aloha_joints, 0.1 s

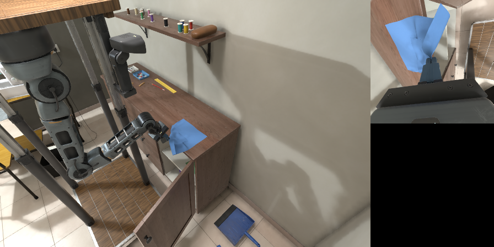R joints -92 -14 15 128 13 -89 -101, 373 372 876, -6 45 -89, 2 -89 -45, 2. Torso joints 483. Camera 1036 9 1650, -59 45 -67, 64 76 -5
[-1.610, -0.252, 0.269, 2.242, 0.221, -1.545, -1.763, 0.02, 0.483]

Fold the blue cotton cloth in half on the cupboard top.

[-1.601, -0.298, 0.255, 2.180, 0.229, -1.427, -1.778, 0.00, 0.483]
